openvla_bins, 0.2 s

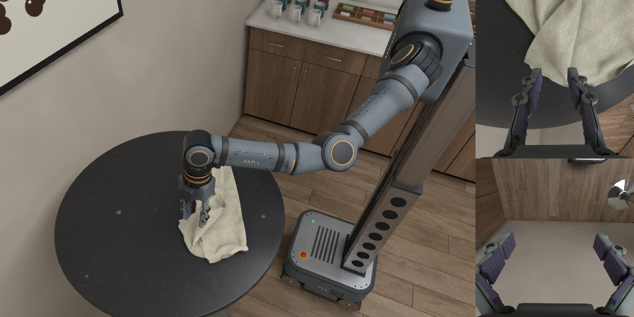R 345 -661 1321, -5 68 73, -38 66 -65, 106. L -112 152 897, -12 76 63, 87 38 -30, 37. Camera 1908, 5 -68 -73

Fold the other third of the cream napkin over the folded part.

128 128 128 128 128 128 255 117 126 135 121 144 152 82
